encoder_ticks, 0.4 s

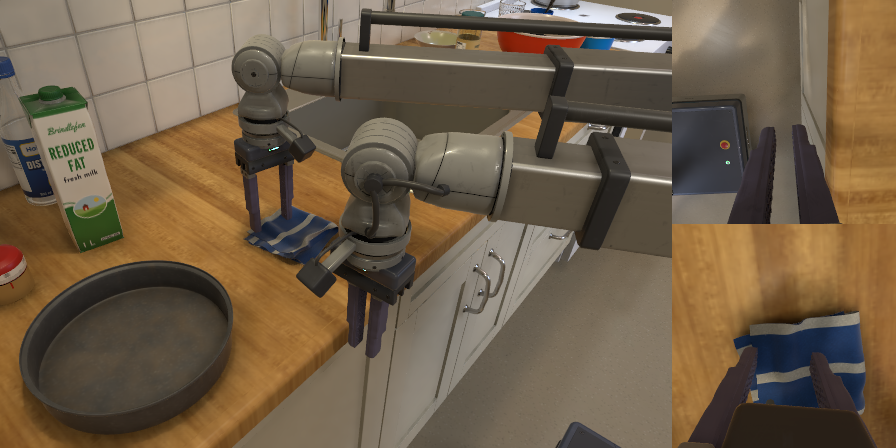R joints -34 230 230 0 -90 46, 761 313 943, 0 -1 -100, -20 -98 1, 45. L joints 28 60 50 0 -90 -116, 502 409 943, 0 0 -100, 100 4 0, 14. Torso joints 692. Camera 282 734 1398, 51 -62 -59, -76 -65 3
1659,230,230,2044,1021,2569,45,2366,60,50,2051,1025,734,14,692

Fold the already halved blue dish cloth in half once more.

1646,230,231,2051,1017,2934,45,2366,60,50,2050,1025,734,14,692
